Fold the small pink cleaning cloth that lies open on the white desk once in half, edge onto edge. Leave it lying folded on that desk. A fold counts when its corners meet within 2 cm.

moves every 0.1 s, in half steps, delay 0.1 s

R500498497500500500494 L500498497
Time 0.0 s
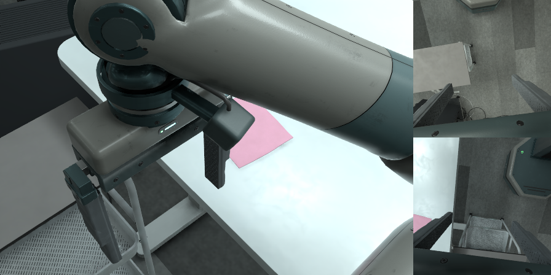C549 R488611317500600500424500435128e562582303 L346606330500600500424500435128e343571251

R502500507500506500500
R505502524500516500483
R509504545500528500500
R514508563500538500473
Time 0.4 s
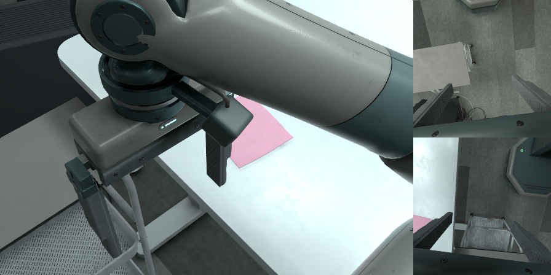C549 R488612320500600499420500440126e562582303 L346606330500600500424500435128e343570251

R517510578500546500500
R518512585501550499490 L500498494
R520512586503550500500
R520514586503550500490
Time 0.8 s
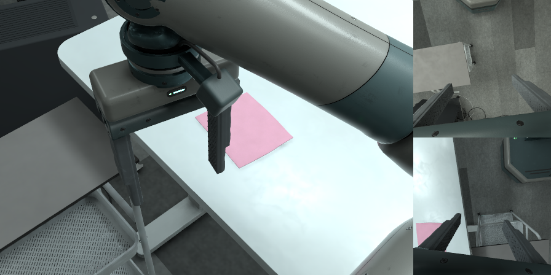C549 R491614333500600499407499462091e562581304 L346606330500600500424500435128e343571251

R520516586503552500500
R518516587503552500489
R518518587501552499500 L500498497
R518518587501552499490
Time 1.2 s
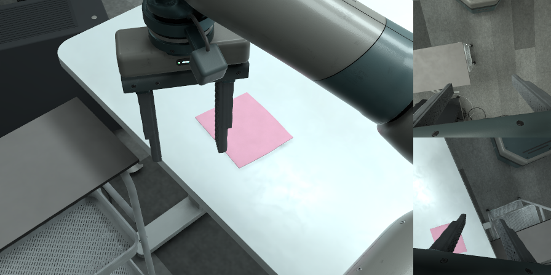C549 R494617347500600499401499489070e561579305 L346606330500600500424500435128e343571251

R520520586503552497500
R518520585504552499490
R518522585503550500500
R518524585503550500489
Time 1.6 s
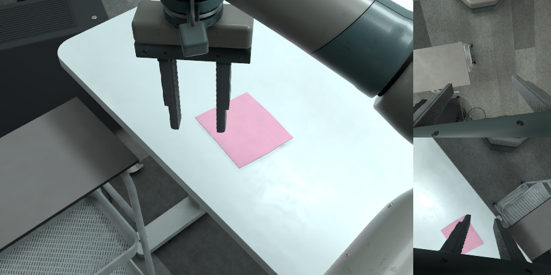C549 R496620361500600499402500518050e559574307 L346606330500600500424500435128e343571251

R518526585503550500500
R517528583503552500493
R517530583503552500500
R517532580503552500500e464464532
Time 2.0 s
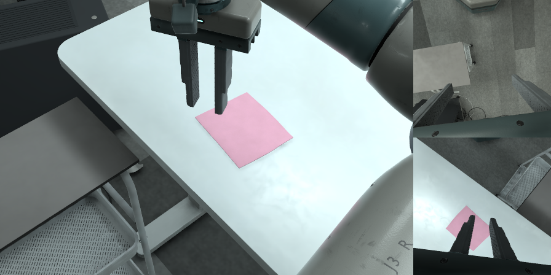C549 R499625374500600499410500544032e555568311 L346606330500600500424500435128e343571251

R517534580503552500500
R515538579503552500500
R514542578503552500500
R514546575503552500500
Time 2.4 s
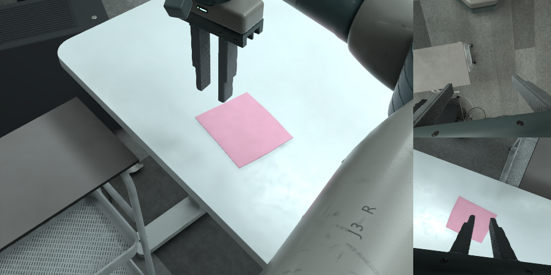C549 R502632387500600499426501567032e548563316 L346606330500600500424500435128e343571251

R514544566503546500500
R511538552503538500500e450476532
R508526535503526500500e461480523
hold
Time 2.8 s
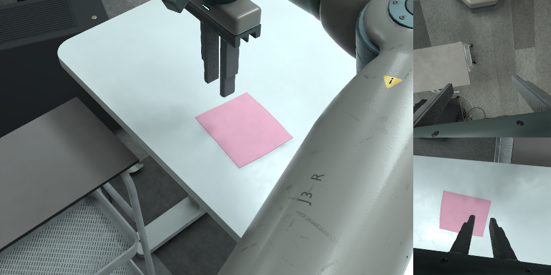C549 R504639397500600499443501582032e541559321 L346606330500600500424500435128e343571251

hold
R500498500
hold
hold
hold
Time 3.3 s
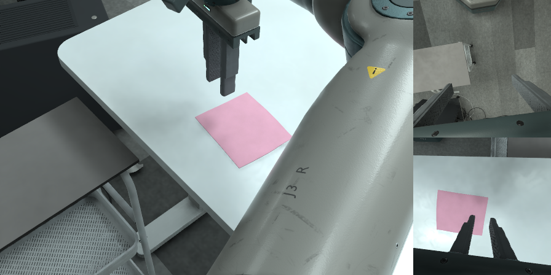C549 R504639398500600500445500584032e540558321 L346606330500600500424500435128e343571251

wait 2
R500494494
hold
R500494494
R500494494
hold
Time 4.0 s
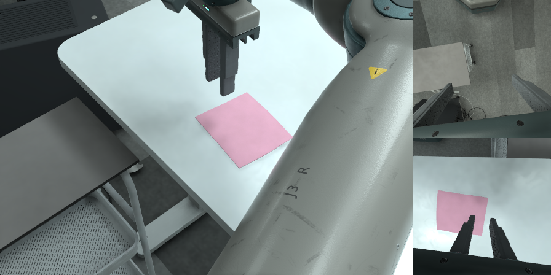C549 R504639398500600500445500584032e540558321 L346606330500600500424500435128e343571251

hold
hold
R509530503497500497500
R516560510494500494500e452498532
R516578510494500494500e444492535
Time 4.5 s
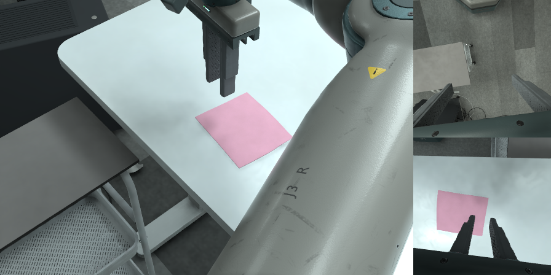C549 R505642398501600499445502584032e538558322 L346606330500600500424500435128e343571251

R510572507e451494530
R504554501499500499500e465498519
R503538497
R500528497
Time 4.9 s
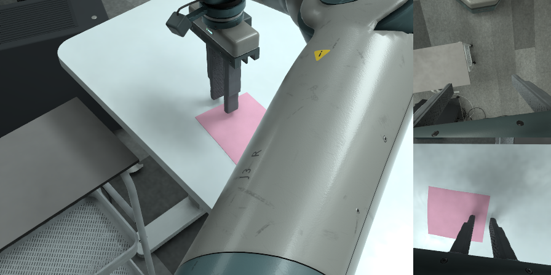C549 R506653399502600496445504584032e533558326 L346606330500600500424500435128e343571251

R501522496
R500514497
R500514497
Re486500506
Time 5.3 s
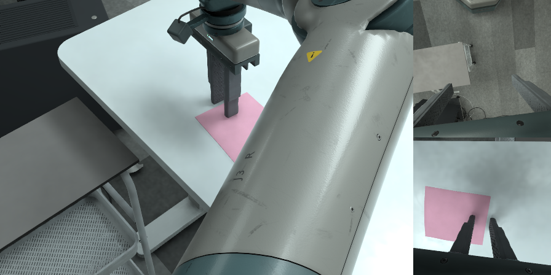C549 R506654399502600497445504584032e532558326 L346606330500600500424500435128e343571251

hold
hold
hold
hold
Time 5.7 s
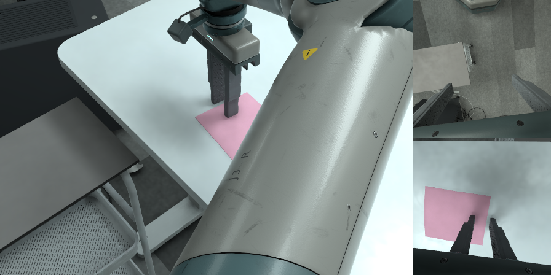C549 R506654399502600497445504584031e532557326 L346606330500600500424500435128e343571251

R501512496499500499497
R500510497
R500508494499500499497
hold
R501508493500500500497
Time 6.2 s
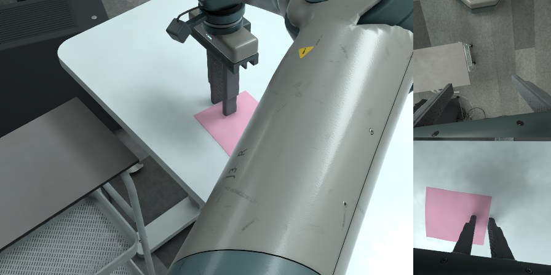C549 R506654400503600497445504584026e531557326 L346606330500600500424500435128e343571251

R501510493
R501508493500500500497
hold
R503508494509500506497
